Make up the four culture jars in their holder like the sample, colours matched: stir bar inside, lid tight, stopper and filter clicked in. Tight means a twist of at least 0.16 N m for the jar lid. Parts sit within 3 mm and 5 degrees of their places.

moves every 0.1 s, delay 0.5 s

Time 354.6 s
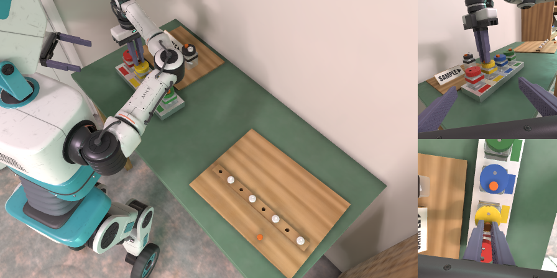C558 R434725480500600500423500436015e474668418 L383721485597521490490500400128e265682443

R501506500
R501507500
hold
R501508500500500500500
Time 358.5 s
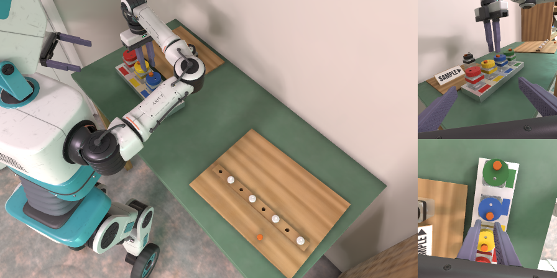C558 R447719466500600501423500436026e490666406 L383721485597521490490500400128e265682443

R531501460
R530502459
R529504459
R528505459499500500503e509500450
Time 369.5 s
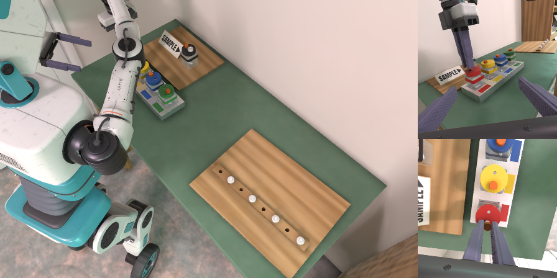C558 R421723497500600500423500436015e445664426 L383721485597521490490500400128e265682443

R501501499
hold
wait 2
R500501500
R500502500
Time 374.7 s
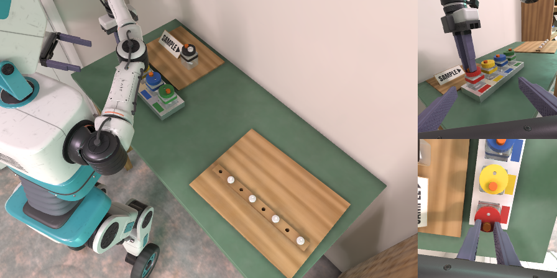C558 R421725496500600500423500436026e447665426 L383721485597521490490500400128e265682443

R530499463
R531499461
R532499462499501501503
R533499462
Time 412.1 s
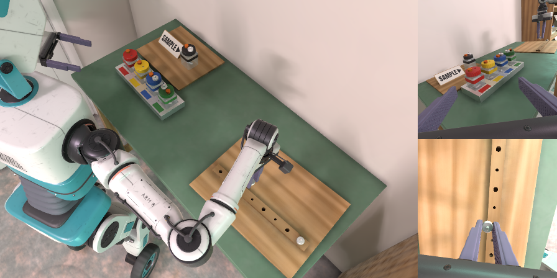C558 R533730358501600500423500436021e494671294 L383721485597521490490500400128e265681443

R472493541
R471492541
R469491540
R469491539
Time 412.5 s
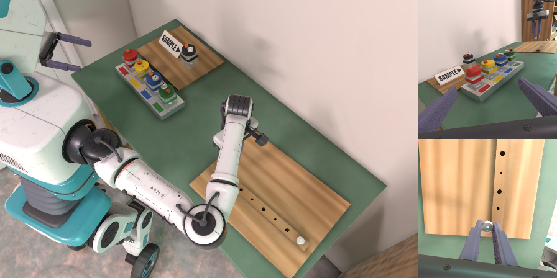C558 R518726378500600500423500436021e504670307 L383721485597521490490500400128e265681443

R470492539
R471493539e508495549 Le500501500
R470493539
R469494539
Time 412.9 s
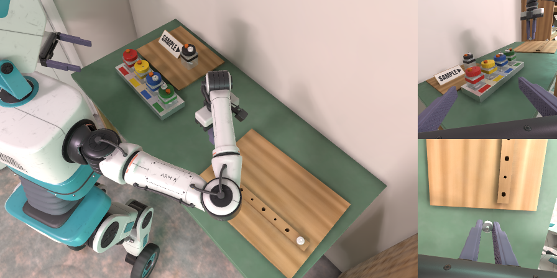C558 R506724393500600500423500436021e510670320 L383721485597521490490500400128e265681443

R469496539
R470497540
R470497541
R469496540
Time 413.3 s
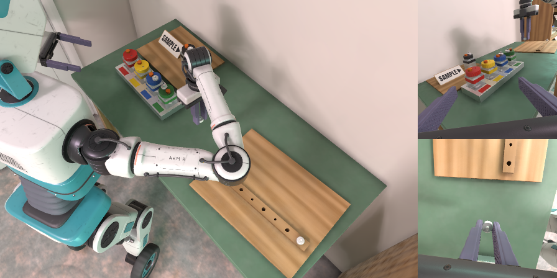C558 R493720410500600500423500436021e516669341 L383721485597521490490500400128e265681443

R467497538e483493546
R466499537e480493544
R465500538
R466500538
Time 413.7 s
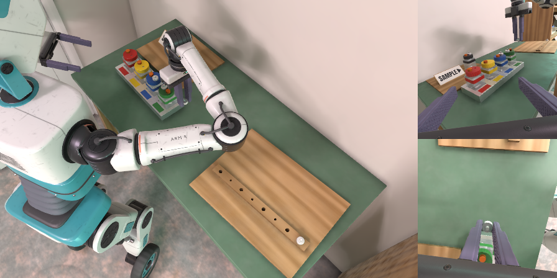C558 R479718428500600499423500436021e514668364 L383721485597521490490500400128e265682443

R466499539
R467499539
R469500537
R473500533
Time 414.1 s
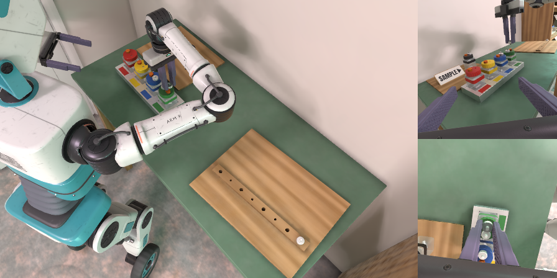C558 R465717445500600499423500436021e507665385 L383721485597521490490500400128e265681443

R477500528
R483502521
R489506515
R495510508
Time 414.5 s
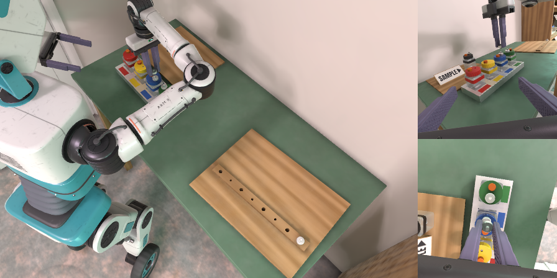C558 R450717461500600499423499436021e494664403 L383721485597521490490500400128e265681443

R499513503
R501510500
R501505499
R500503499
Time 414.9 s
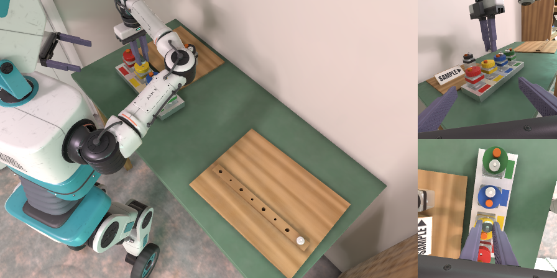C558 R439717474500600500423500436021e481663413 L383721485597521490490500400128e265681443

R500503500
R501502500
R501502501
R500502501
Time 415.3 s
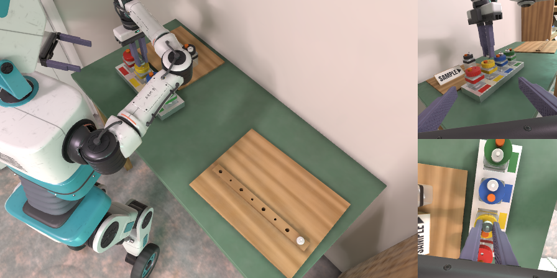C558 R438722476500600500423500436021e480665414 L383721485597521490490500400128e265681443

R500502500
hold
hold
hold
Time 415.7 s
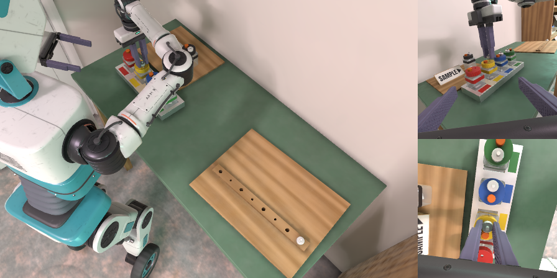C558 R438723476500600500423500436021e480666414 L383721485597521490490500400128e265681443

R500501500
R500501501
R500501501
R501501500
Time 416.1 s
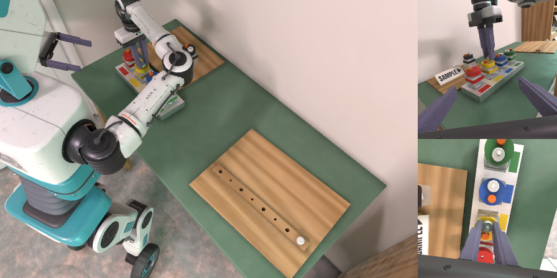C558 R438723476500600500423500436021e480666414 L383721485597521490490500400128e265681443

hold
R501501499
hold
hold
hold
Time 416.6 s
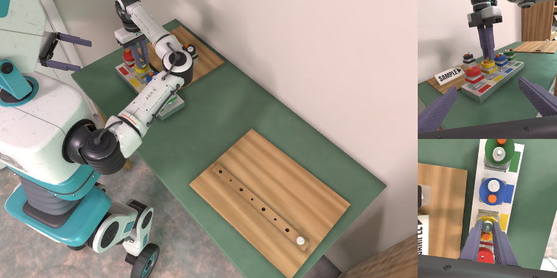C558 R438724476500600500423500436021e480666414 L383721485597521490490500400128e265681443

R499500501
hold
hold
hold
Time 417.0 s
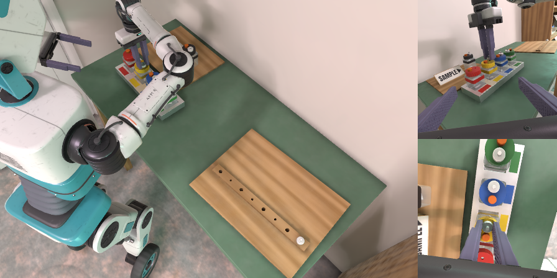C558 R439724476500600500423500436021e481667414 L383721485597521490490500400128e265681443

hold
R500501500
hold
R500502500
hold
R499501500
hold
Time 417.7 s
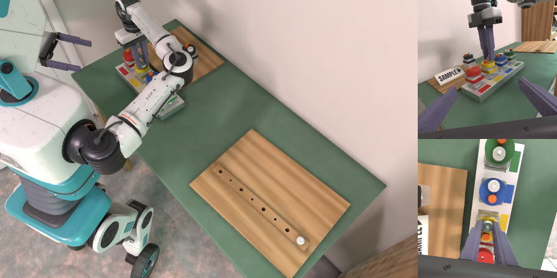C558 R438724476500600500423500436021e480667414 L383721485597521490490500400128e265681443

hold
hold
R500501500
R500503499
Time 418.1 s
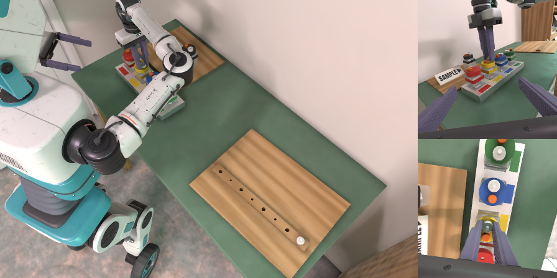C558 R438725476500600500423500436021e480667414 L383721485597521490490500400128e265681443

R500504500
R500504501
R500504501
R500505500
R500506500
hold
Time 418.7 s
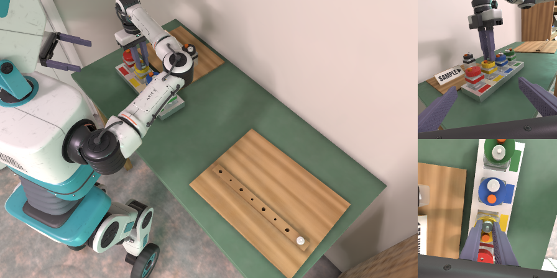C558 R438726476500600500423500436021e480667414 L383721485597521490490500400128e265681443

R500507500
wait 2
R500505500
R500503500
R500502501
R500500501
R500499500
R501497500
hold
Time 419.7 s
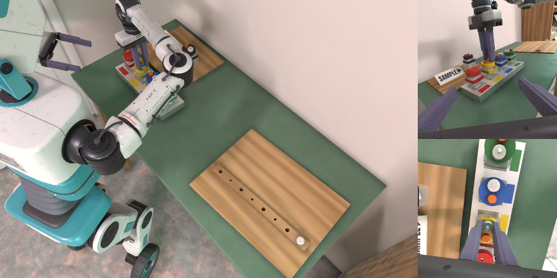C558 R438726476500600501423500436021e480667414 L383721485597521490490500400128e265681443

hold
hold
R500501500
hold
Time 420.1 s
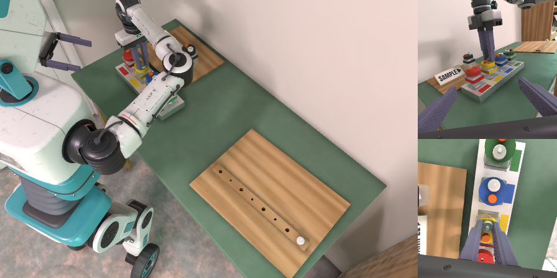C558 R438726476500600500423500436021e480667414 L383721485597521490490500400128e265681443

R500502500
R500502500500500500514
R501502500500500500510
hold
hold
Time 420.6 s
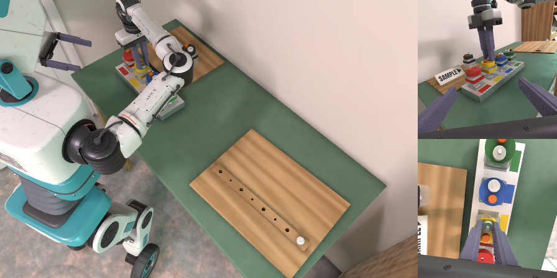C558 R438725476500600500423500436021e480667414 L383721485597521490490500400128e265681443

hold
hold
hold
hold
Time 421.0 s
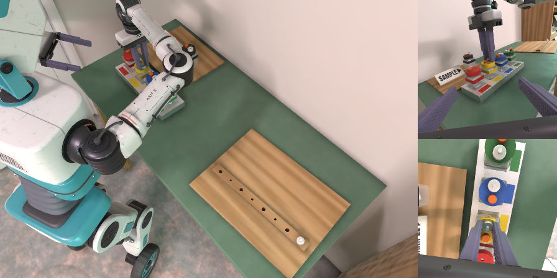C558 R438726476500600500423500436021e480667414 L383721485597521490490500400128e265681443

R499492501
R498484501
R501481499
R505483495
R512490488
